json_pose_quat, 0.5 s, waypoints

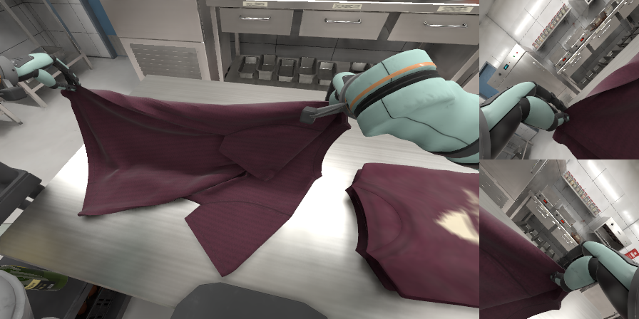R 533 -87 196, 32 0 -95, 95 0 32, 0, tips 13 37 102, 17 49 105, 5 48 105. L 512 516 206, 37 0 -93, -93 0 -37, 0, tips 14 -36 103, 18 -48 106, 1 -45 105. Base. Head 12 42. Camera 180 19 468, 57 15 -81, 20 -98 -4
{"right": {"position": [0.533, -0.087, 0.196], "rotation": [0.114, 0.698, 0.698, 0.116], "gripper": 0.000, "thumb": [0.013, 0.037, 0.102], "index": [0.017, 0.049, 0.105], "middle": [0.005, 0.048, 0.105]}, "left": {"position": [0.512, 0.516, 0.206], "rotation": [0.135, -0.695, 0.694, -0.133], "gripper": 0.000, "thumb": [0.014, -0.036, 0.103], "index": [0.018, -0.048, 0.106], "middle": [0.001, -0.045, 0.105]}, "base": [0.000, 0.000, 0.000], "head": [0.209, 0.735]}

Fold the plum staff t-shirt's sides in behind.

{"right": {"position": [0.571, -0.090, 0.151], "rotation": [0.092, 0.704, 0.699, 0.088], "thumb": [0.017, 0.063, 0.086], "index": [0.017, 0.027, 0.094], "middle": [0.004, 0.037, 0.099]}, "left": {"position": [0.568, 0.512, 0.160], "rotation": [0.133, -0.692, 0.697, -0.134], "thumb": [0.018, -0.066, 0.085], "index": [0.016, -0.023, 0.093], "middle": [0.004, -0.035, 0.099]}}
